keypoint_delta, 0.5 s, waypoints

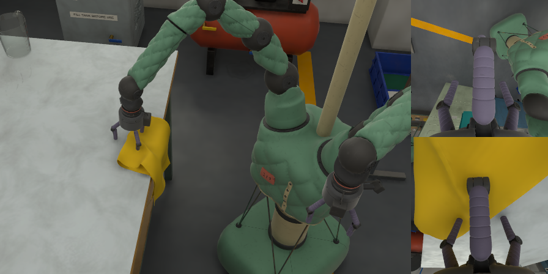R -206 1206 1084, -6 100 0, -57 -3 -82, 101. L 350 982 640, 0 100 0, -64 0 77, 102. Camera 2027, 3 73 68, 100 -4 0

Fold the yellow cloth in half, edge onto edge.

R538502498500500495502501505 L500500500500500500500500500
